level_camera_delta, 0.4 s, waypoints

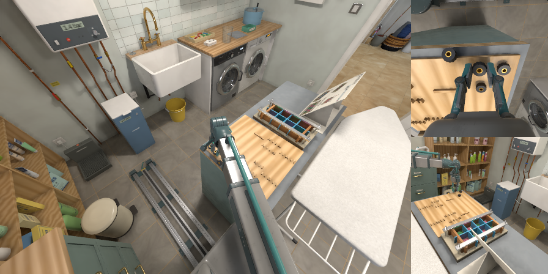R 58 730 465, -1 100 0, -68 -1 73, 29. Base. Camera 1613, 0 79 62, 100 0 0

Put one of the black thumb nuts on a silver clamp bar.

R500480500500500500473
